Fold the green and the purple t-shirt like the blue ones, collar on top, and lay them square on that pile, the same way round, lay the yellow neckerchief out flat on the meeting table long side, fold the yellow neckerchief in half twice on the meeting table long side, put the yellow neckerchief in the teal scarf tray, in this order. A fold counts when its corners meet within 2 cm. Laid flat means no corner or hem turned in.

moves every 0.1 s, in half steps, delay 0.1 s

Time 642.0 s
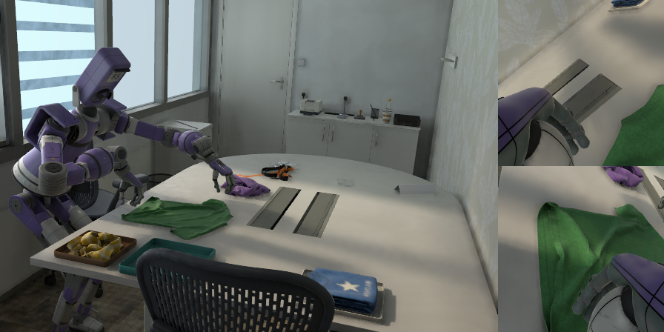C515 R382674744482597486576523560027t515526625i521568626m504567625r488568621e335630672 L479668785507600497408508540026t515474624i521433625m504432625r488432622e408628857

R499496512502486497500 L468480455500528500500
R501496513502488497500 L465484449500528500500
R502496514501486498500 L462488443499528502500e507492483
R502496514501486498500 L455490439499528502500
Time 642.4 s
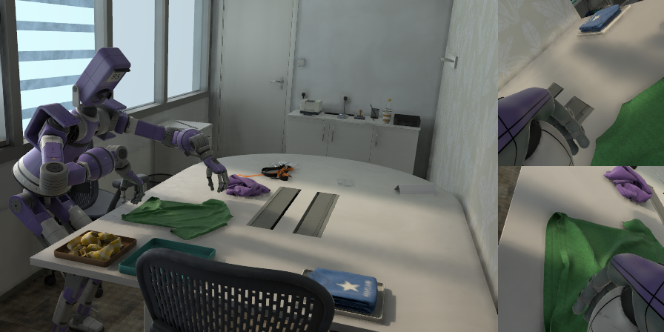C515 R383673747486598486570520569027t515526625i521568626m504567625r488568621e336630672 L472664776507600496419508558026t515474624i521433625m504432625r488432622e409627855

R501498516502488497500 L452492439500528500500
R501500513502490497500 L459496447500524500500
R499500509503492500500 L471496458498518499500
R499500504502494501500 L483498476
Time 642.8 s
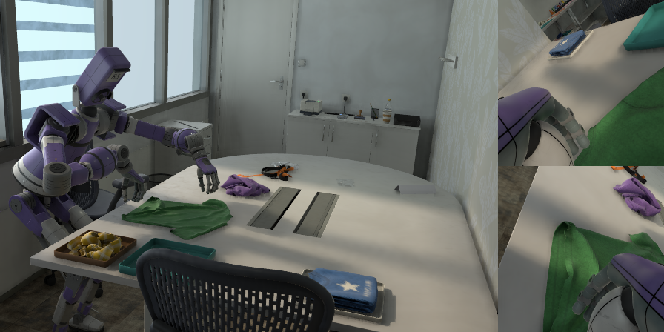C515 R383672750489598486563517576027t515526625i521568626m504567625r488568621e338631673 L461662762506600494435508575026t515474624i521433625m504432625r488432622e410626850

R500500503500498500500
hold
hold
hold
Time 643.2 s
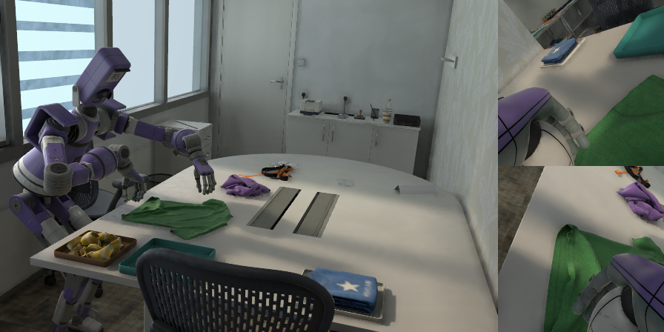C515 R383672751489599487561517577027t515526625i521568626m504567625r488568621e339631674 L459662759506600493438509578026t515474624i521433625m504432625r488432622e410627849

B501495500
B503487501
B506479501
B508474501
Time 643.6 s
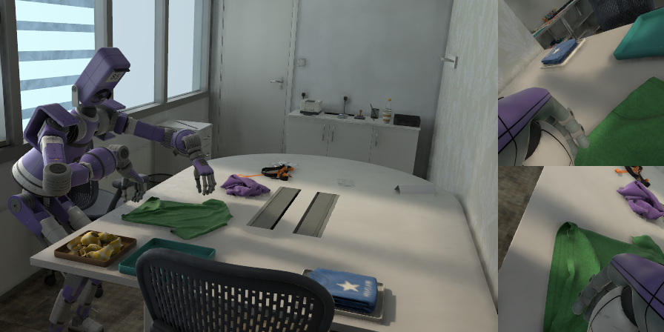C515 R383672748489598486561517577027t515526625i521568626m504567625r488568621e338631671 L459662756506600493437509577026t515474624i521433625m504432625r488432622e410627846

B509472501
B508475502
B505481501
B503488501
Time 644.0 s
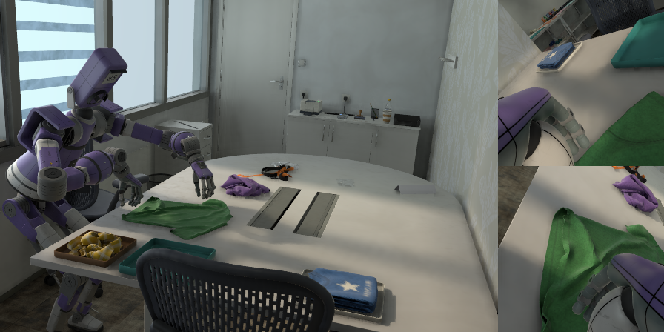C515 R384672736489599487561517578027t515526625i521568626m504567625r488568621e339631660 L459662744506600493437509577026t515474624i521433625m504432625r488432622e410627835

hold
hold
hold
hold
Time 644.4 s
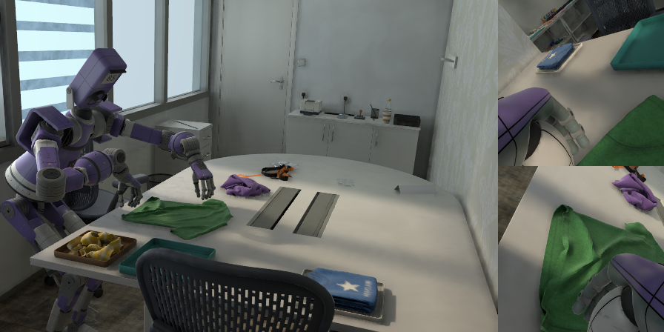C515 R384672734489599487561517578027t515526625i521568626m504567625r488568621e339631656 L459662743506600493437509577026t515474624i521433625m504432625r488432622e410627832

hold
hold
R500500500 L500500500
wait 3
R499504502501498498500 L496508482500506500500
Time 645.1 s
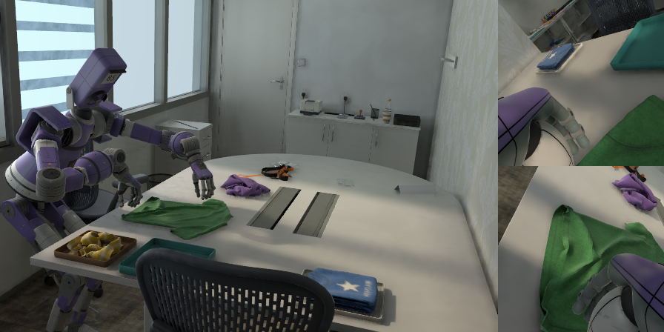C515 R383672734489599487561517578027t515526625i521568626m504567625r488568621e339631656 L459662742506600493437509577026t515474624i521433625m504432625r488432622e410627832

R495506504504496498500 L492518460500512500500
R494510505504494498500 L486524441502516501500
R493510507505492496500 L484528430502520501500
R491512509506490495500 L481530423500522500500
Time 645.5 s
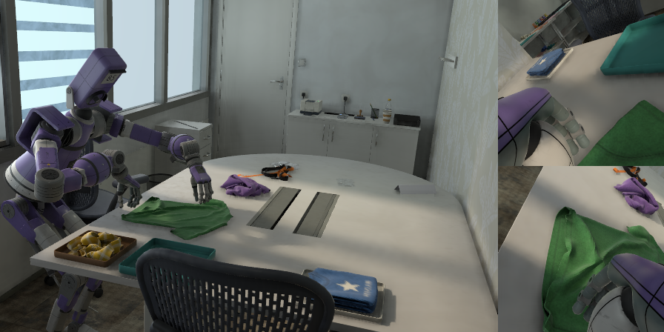C515 R383674735491599488559515580027t515526625i521568626m504567625r488568621e338632656 L457665735505600493443508582026t515474624i521433625m504432625r488432622e411628826

R491512506505492496500 L481528423500522500500
R491512506505492496500 L481528423500522500500
R493514507507492497500 L482528426501522498500
R493514507507492497500 L482528426500524500500
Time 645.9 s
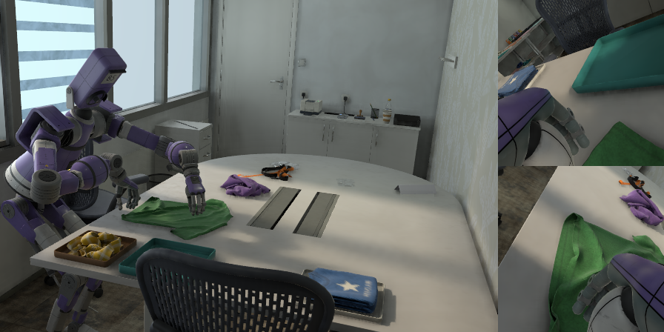C515 R381676736494599491554510583027t515526625i521568626m504567625r488568621e335633656 L453671720503600493456507589026t515474624i521433625m504432625r488432622e410630810

R494512505505492496500 L483524427500522500500
R494510505505492496500 L488520438500518500500
R495508504505494496500 L491516454500512500500
R496504502 L496508475500506500500
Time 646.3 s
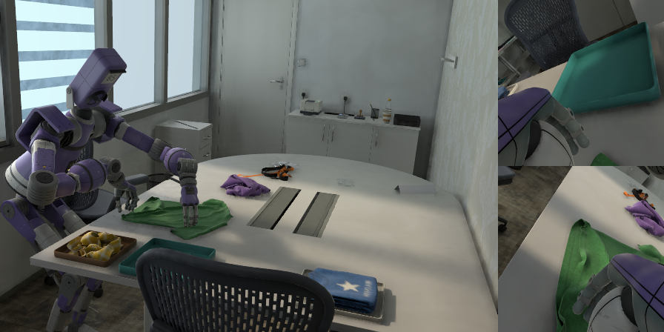C515 R380679738497600495549505587027t515526625i521568626m504567625r488568621e332634655 L449676704502600493472507596026t515474624i521433625m504432625r488432622e407630793

hold
hold
hold
R505506496 L502510501501500498500
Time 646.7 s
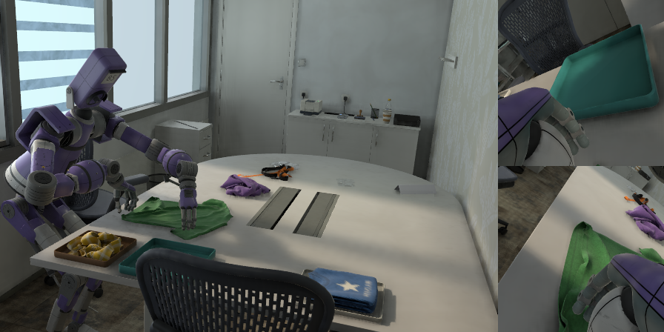C515 R379679738499600497547503588027t515526625i521568626m504567625r488568621e331634655 L449678699501600494476507597026t515474624i521433625m504432625r488432622e405630789

R512512494503500500500 L503518500503500500500e497496493
R513518492504500498500 L503526500504500501500e498492489
R513522492504500498500 L503528500504500501500e496492485
R506526495 L501530498e495496487
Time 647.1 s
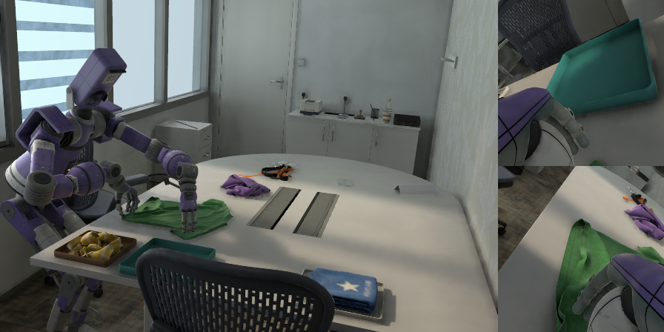C515 R381682737499600499547502588027t515526625i521568626m504567625r488568621e330635655 L449681699501600496476505597026t515474624i521433625m504432625r488432622e405629787

R502528497 L501530498e495498487
R501524498501500498500 L500526500e497502490
R500518500 L498518499e497504493
R497512500 Le501502496
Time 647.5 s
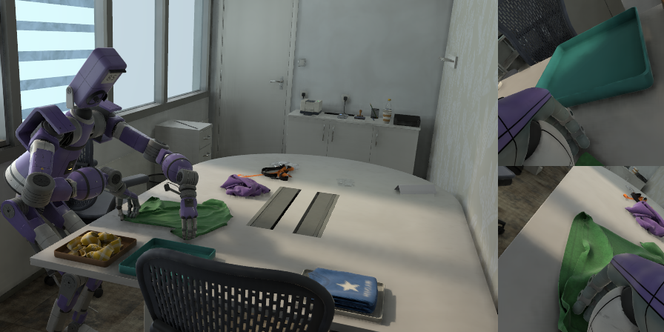C515 R382687737500600500547500588027t515526625i521568626m504567625r488568621e328636655 L449687699501600496476504597026t515474624i521433625m504432625r488432622e404628784

hold
L502504501
Rm500501501 Lt501500501
hold
Rt500504500i500497500m500498501r500497500 Lt501498500i500501500m500503500r500503500
Rt500506500i500495500m500495500r500495500 Lt501495500i500504500m500505500r500506500
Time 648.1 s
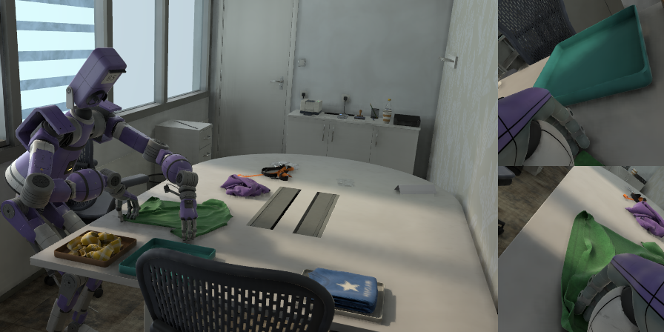C515 R382689737501600500547499588027t515526625i521567625m504567625r488568621e328637655 L449688699501600496476504597026t514474624i521433625m504432625r488432622e404628784

Rt500506500i500495500m500495500r500495500 Lm500505500
Rt500505500i500494500m500495500r500495500 Lt500496500i500504500m500505500r500506500
Rt500505500i500494500m500495500r500495500 Lt500496500i500504500m500505500r500506500
Rt500505500i500494500m500495500r500495500 Lt500496500i500504500m500505500r500506500
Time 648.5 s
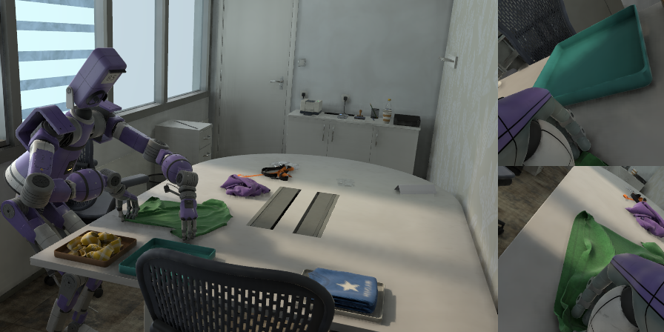C515 R382689737501600500547499588014t515532625i521562626m504562625r488562622e328637655 L449689699501600497476504597016t515469624i521437625m504438625r488438622e404628784

Rt500505500i500494500m500495500r500495500 Lt500496500i500504500m500505500r500506500
Rt500505500i500494500m500495500r500495500 Lt500496500i500504500m500505500r500506500
Rt500506500i500493500m500495500r500495500 Lt500496500i500504500m500505500r500506499
Rt500507500i500493499m500495500r500495500 Lt500496500i500504500m500506500r500506499
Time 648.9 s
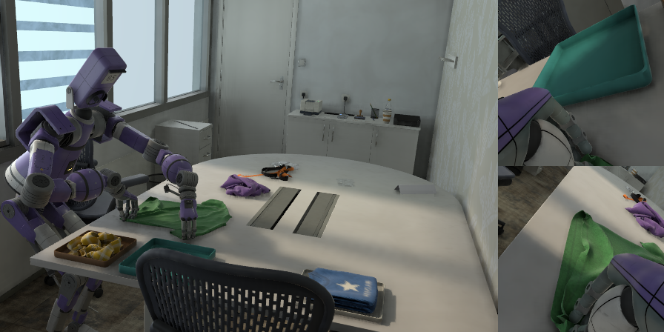C515 R382688737501600500547499588003t515537625i521555626m504555625r488556622e328637655 L449689699501600497476504597006t515464624i521442625m504444626r488446622e403629784

Rt500508499i500493498m500494500r500495500 Lt500496500i500505500m500506500r500505500
Rt500504498m500494499r500495500 Lt500495500i500505500m500506499
Rt501510497i499493498m500498499r500496500 Lt501494500i500506500m500505499
Rt503520493i499489496m501497497 Lt501497500i500507499
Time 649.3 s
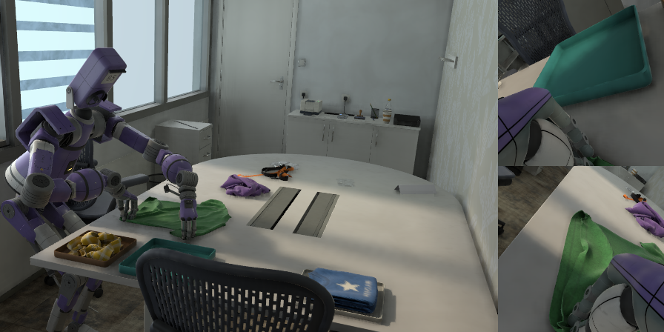C515 R382688737501600500547499588000t514537626i521551626m504550626r488550622e328637655 L449688699501600496476504597000t514462625i521446626m504449627r487453622e404629784

Rt504529490i498485494m501495497 Lt501492497i499505498m501504498
Rt504530488i498484493m501493496 Lt502482494i498510496m501507496
Lt503474489i498513494m501509495
R502498501 L500496507t503471488i499513494m501510495
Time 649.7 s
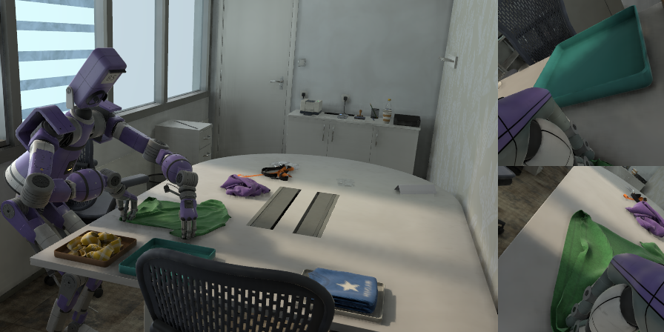C515 R382689737501600500547500588000t514540626i523549625m504551625r487547622e328637655 L449688699501600496476504597000t514462625i521450625m504451626r488453622e404628784

R501492506 L502484514500498500500
R501484508 L505470521e521484537
R502480511 L503462527497496500500e524478549
R502480514 L503458534497496500500
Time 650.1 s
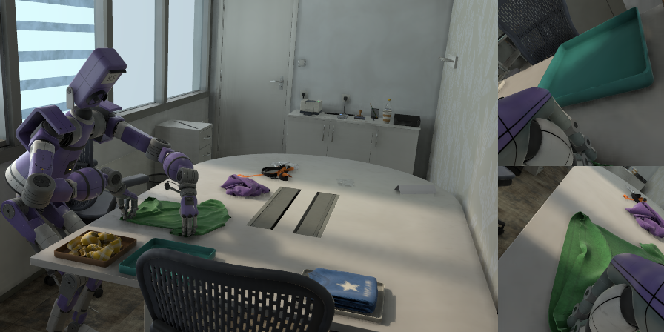C515 R382687738500600500547500588000t513540626i521549625m504551625r488547622e329637655 L450685701501600496475504597000t514458625i524452625m505450627r488453622e406627789

R502482514499500502500 L502460538497496500500
R504484515 L504462542
R504486518497500500500 L508464545500498500500
R504486518496500502500 L508464545500498500500
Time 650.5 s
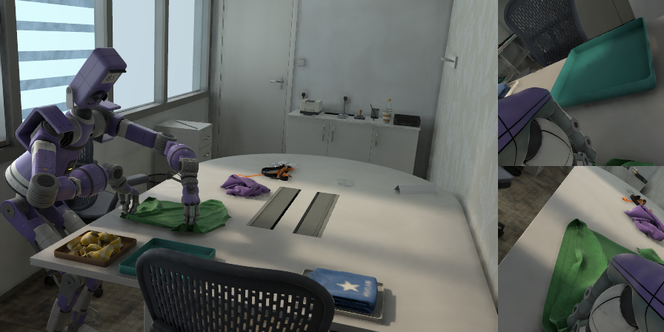C515 R383683740500600499547501588000t513540626i521549625m504552625r488547622e333637657 L450677708502600494472506596000t514458625i524452625m505450627r488453622e411623802

R504488518496500502500 L508464547497498500500
R503490520496500502500 L510466551497498500500
R503492520 L513468551499496502500
R503492520497500500500 L513472551
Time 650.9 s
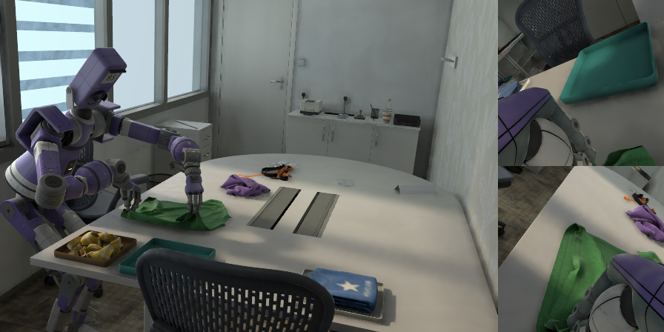C515 R384680745498600497547504588000t513540625i521549625m504552625r488547622e339638660 L452669720502600493471507595000t514458625i524452625m505450627r488453622e413620813

R504492518496500502500 L511480550500498500500e502486546
R503494517 L513488548498498499500e499490546
R503498517497500500500 L513492548498498499500e496496544
R503500517497500500500m500492496 L508500547497498500500e492502546
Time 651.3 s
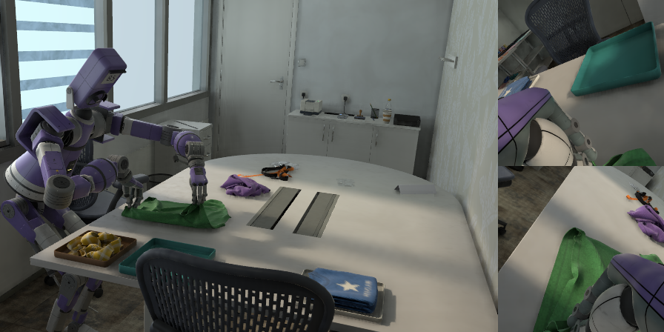C515 R384679749497600495547506588000t513540625i521549625m504552625r488547622e344640663 L455664731503600492468508595000t514458625i524452625m505450627r488453622e413618824

R504502518496500502500 L508508547496496499500
R504506518 L510516549496496499500
R504506518497500500500 L510522549496498499500
R503506517497500500500 L508530547496498499500
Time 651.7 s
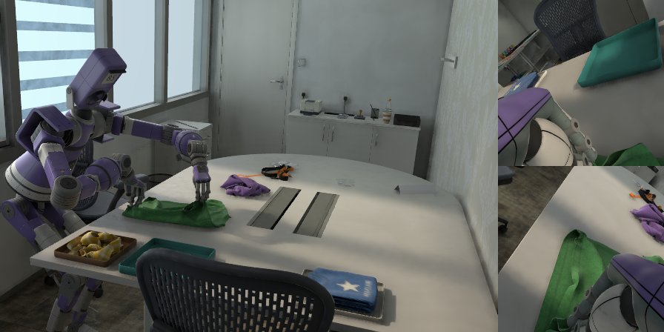C515 R385679752496600492547509588000t513540625i521549625m503551625r488547622e348641667 L458665741504599489466511593000t514458625i524452625m505450627r488453622e412619833

R503508517497500500500 L507536549495496497500
R503510517498500503500 L509534550495496497500
R501510516 L509532550496498499500
R501510516497500500500 L507532549496498499500
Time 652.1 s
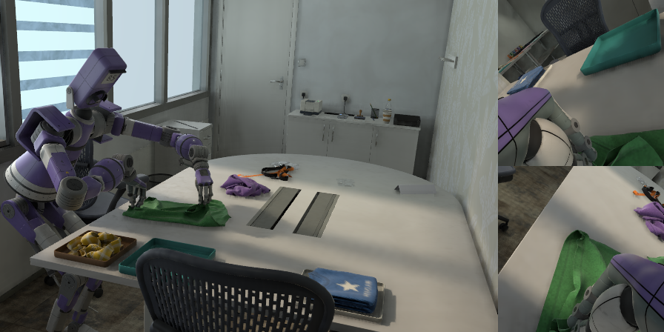C515 R386681755495599490547511588000t513540625i521549625m503551625r488547622e352643670 L459671751506599486465515592000t514458625i524452625m505450627r488453622e408624843

R503510517497500500500 L507532549494496498500
R503510520496500502500 L508530545492496497500e481508533
R502512518496500502500 L508530545492496497500e480510532
R501510516497500500500 L507528539494496498500
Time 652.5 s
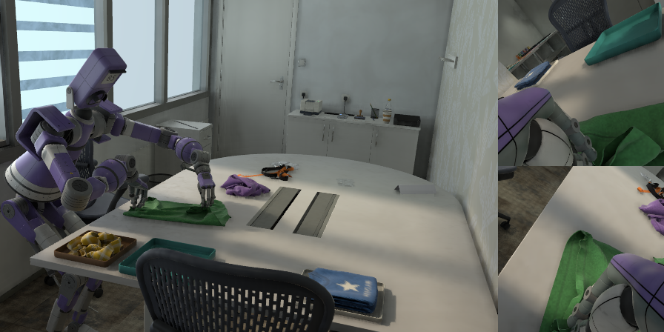C515 R386683760494599488547514587000t513540625i521549625m503551625r488547622e355645675 L461679762507598482463520591000t514458625i524452625m505450627r488453622e404627850

R502508511497500500500 L505524531495496497500
R501504508 L504514518
hold
hold
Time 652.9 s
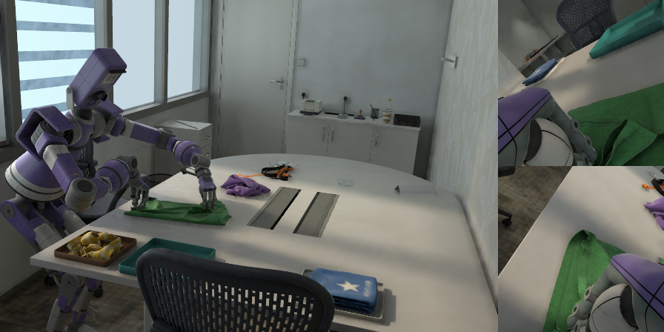C515 R387685762493599486547516587000t513540625i521549625m503551625r488547622e357646678 L462684769510597478461524589000t514458625i524452625m505450627r488453622e400630855

hold
L500500500
hold
L498498499
R501500498 L498488489
L496476478500502500500
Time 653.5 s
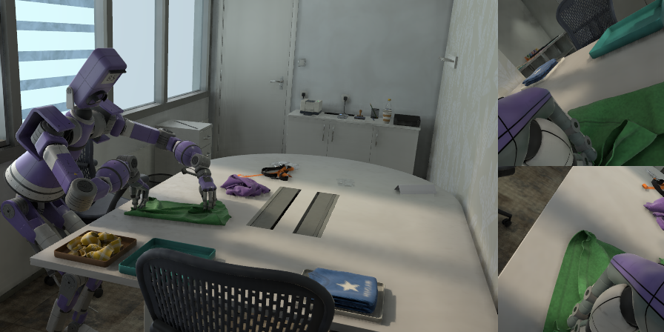C515 R387685762493599486547516587000t513540625i521549625m503552625r488547622e357646678 L462683769510597478461524589000t514458625i524452625m505450627r488453622e400630855

R501498498 L493462465
R500496500 L490454456500502500500
R498496499 L493452448
L494458447500502500500
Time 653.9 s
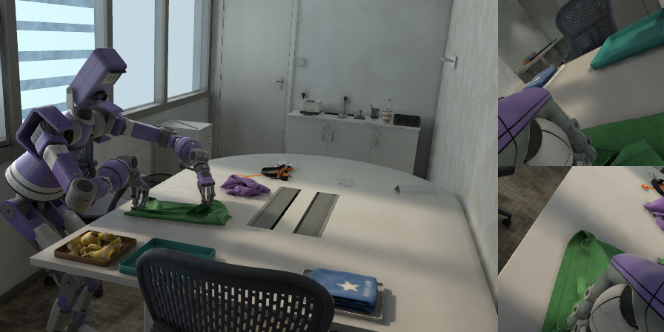C515 R387684762493599486547516587000t513540625i521549625m503552625r488547622e357646677 L461676762510597478462524589000t514458625i524452625m505450627r488453622e403627852

R500498497 L492462445e520482468
L492466445500502500500e519482467
R500498500 L492476445e518490464
R500498500 L490488444497502500500e517494463
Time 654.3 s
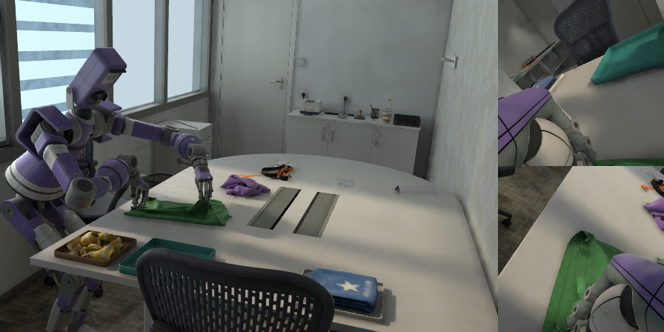C515 R387684762493599486547516587000t513540625i521549625m503552625r488547622e357645677 L459667749509597478463524590000t514458625i524452625m505450627r488453622e407623845

R500498497 L489494439496504499500e514504456
L488496430495504497500e512508452
R500500497 L487502425495502497500e512510445
R500500497 L486500419494502498500e510508441
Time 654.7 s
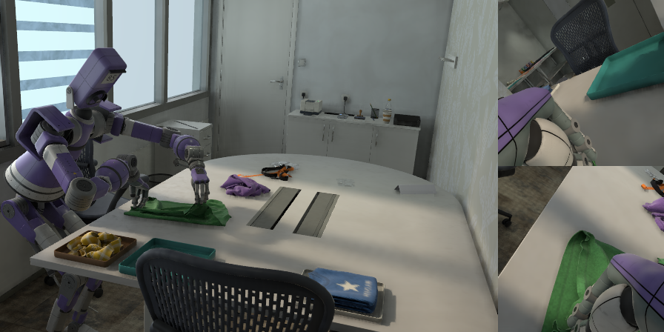C515 R387684761493599486547516587000t513540625i521549625m503552625r488547622e357645677 L457666734510596475466526590000t514458625i524452625m505450627r488453622e410624835

R500500497 L485498421494502498500i496511495e508506440
R498500496 L484498422494504498500e506506443
L486500434493504495500
L490500449493502495500
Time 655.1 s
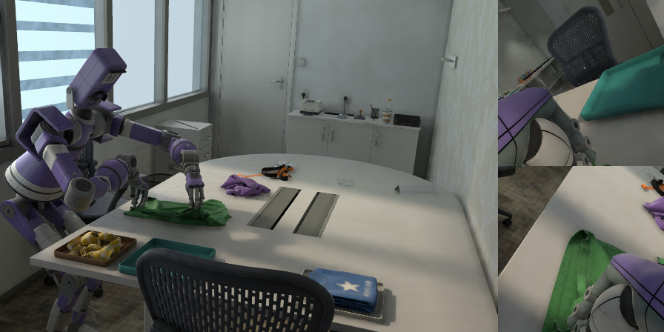C515 R386684761493599486547516587000t513540625i521549625m503552625r488547622e357645676 L453666717510595471468531590000t514458625i524452625m505450627r488453622e412625822

L495500469492500497500
R500500500 L497498490490500497500
L503494517486498495500
R498500499 L508490537483496493500
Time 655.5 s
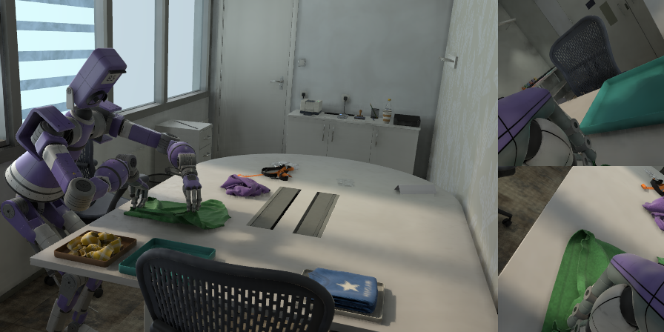C515 R386684760493599486547516587000t513540625i521549625m503551625r488547622e357645676 L452665712512593465469537588000t514458625i524452625m505450627r488453622e412627818

R498502499 L514484559481496492500
R500502500 L515482569483496493500
L514484566486496495500
L513488558490498497500
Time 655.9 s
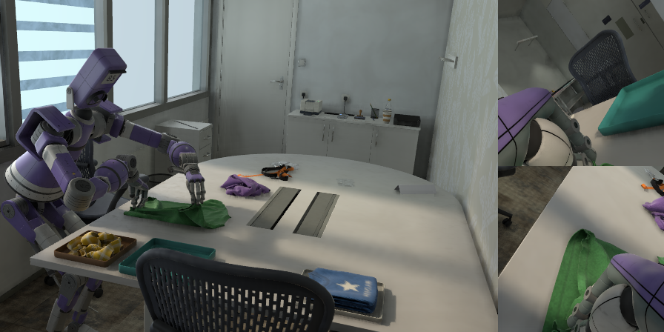C515 R386684760493599486547516587000t513540625i521549625m503552625r488547622e356645676 L455661724519587454469550581000t514458625i524452625m505450627r488453622e409630832

L507494532494500498500e494490530
L503498510
hold
hold
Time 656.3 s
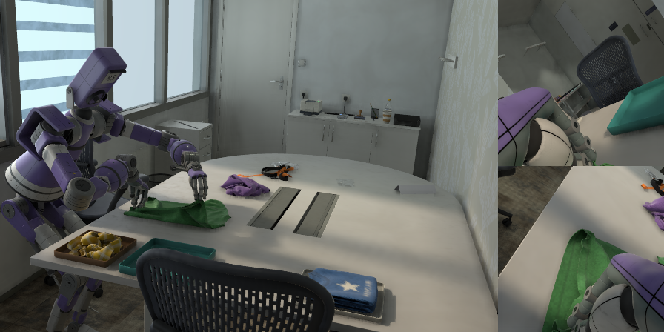C515 R386684760493599486547516587000t513540625i521549625m503552625r488547622e356645676 L457660730520585451469553579000t514458625i524452625m505450627r488453622e407629839

R500500500
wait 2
L501502508502500501500
L505506521502498501500
L509512533502498501500
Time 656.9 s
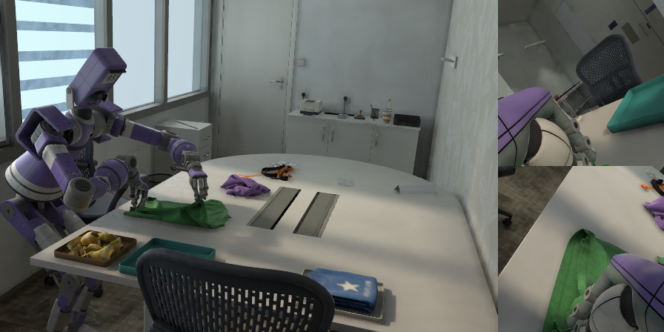C515 R386684760493599486547516587000t513540625i521549625m503552625r488547622e356645676 L457660731519585451469552579000t514458625i524452625m505450627r488453622e407629840

L509516539503498502500
L509518539503498502500
L509518536504498501500
L511520537504498501500
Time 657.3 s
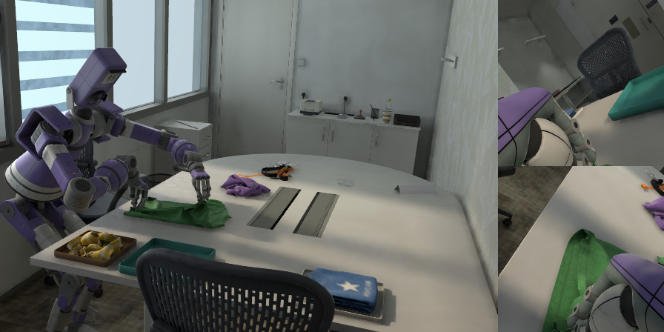C515 R386684760493599486547516587000t513540625i521549625m503552625r488547622e356645676 L459664739519586454466550580000t514458625i524452625m505450627r488453622e405629844

L509520536503498502500
L509522536505498503500
L509522533506498502500
L507526532506498502500
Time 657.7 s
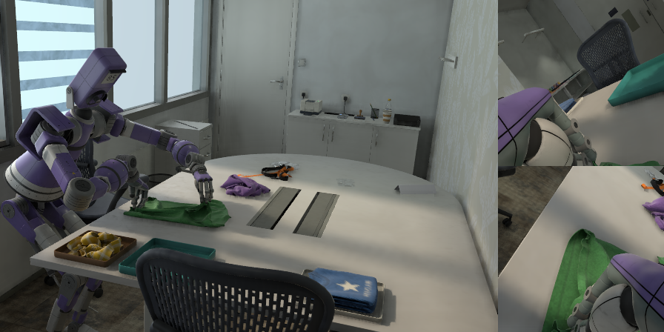C515 R386684760493599486547516587000t513540625i521549625m503552625r488547622e356645676 L461669748519588457464547581000t514458625i524452625m505450627r488453622e403630848

L507528532505498503500
L508528530505498503500
L508530527508498503500
L507532525508498503500
